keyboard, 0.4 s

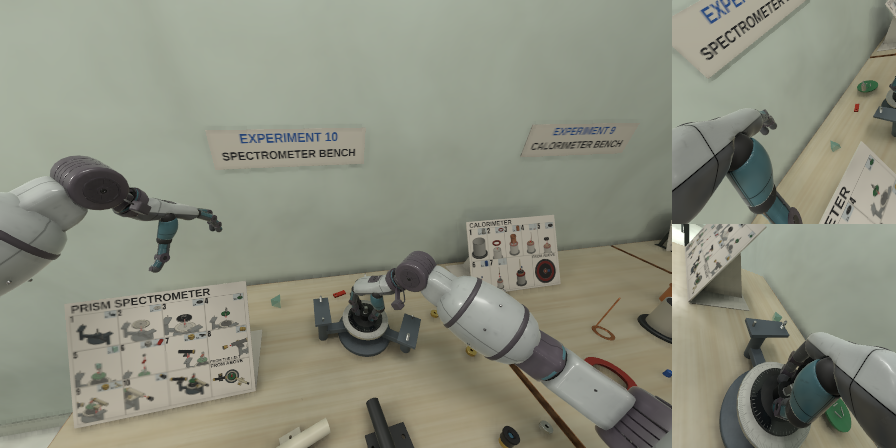R 94 599 496, -2 100 0, -80 -2 60, 25, tips 22 35 153, 30 80 154, 5 80 154. L -392 352 500, 0 100 1, -29 1 -96, 119, tips 22 38 135, 30 -153 136, 5 -155 138. Base. Head -3 29. Camera 1558, 0 48 88, 100 0 0

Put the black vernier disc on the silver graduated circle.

R> f1 s1 x7 thumb -3 -34 12 index 1 23 8 middle -1 13 5
